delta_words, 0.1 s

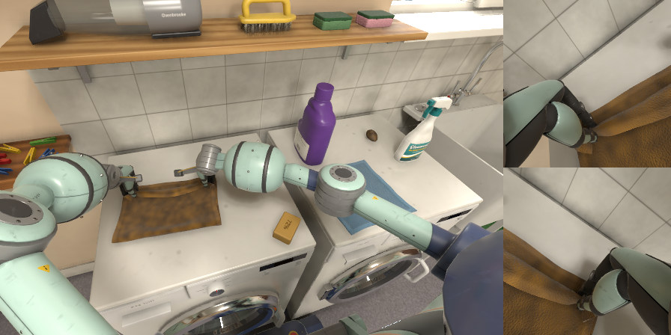R -130 625 552, 0 100 0, -24 0 97, 0, tips 16 39 125, 22 53 126, 2 49 125, -12 47 122. L -350 623 498, 1 100 0, 24 0 -97, 0, tips 16 -39 125, 22 -54 127, 1 -50 125, -12 -47 122. Camera 652, 3 71 71, 100 -4 0

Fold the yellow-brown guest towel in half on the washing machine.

R right 0 tipaway 0t504541478i496474487m503490494r500501500 L right 1 tipaway 0t504460478i496526487m503511493r500499500
